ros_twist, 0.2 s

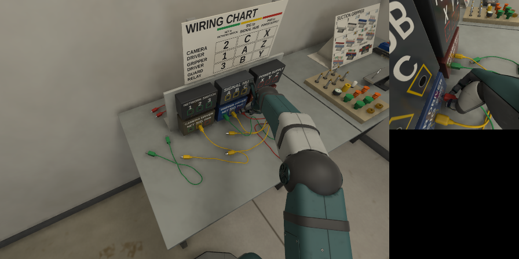R 451 665 49, -35 56 -75, 87 -10 -48, 2, tips 14 35 125, 18 60 126, 6 45 62. Base. Head 63 53. Camera -26 239 692, 28 54 -80, 89 -45 0

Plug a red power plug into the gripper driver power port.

twist: {linear: {x: -0.001, y: 0.008, z: -0.004}, angular: {x: 0.00, y: 0.00, z: 0.00}}
gripper: {position: 0.000}
thumb: {thumb_x: 0.004, thumb_y: 0.020, thumb_z: -0.015}
index: {index_x: 0.007, index_y: -0.027, index_z: -0.018}
middle: {middle_x: 0.000, middle_y: 0.003, middle_z: 0.006}
cmd_vel: {linear: {x: 0.000, y: 0.000}, angular: {z: 0.00}}
head: {pan: 0.00, tilt: 0.00}
